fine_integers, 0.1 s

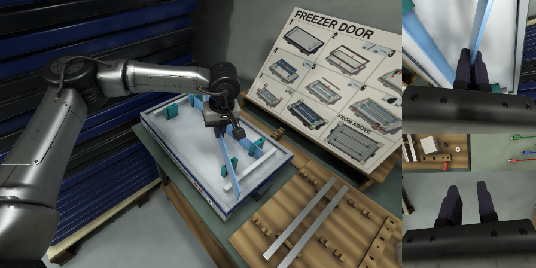R 303 -321 383, 39 0 -92, -1 -100 0, 25. L 543 289 194, 1 1 -100, -81 59 0, 3. Base. Head 44 48. Camera 217 54 624, 48 46 -74, 69 -72 0
30320,-32070,38302,30762,-81,6260,2533,54252,28886,19423,-14158,27866,66,347,0,0,0,7610,8401

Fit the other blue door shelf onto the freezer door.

30327,-32070,38297,30757,-82,6255,2533,53748,31286,19423,-16037,26763,252,47,4,24,-4,7593,8403
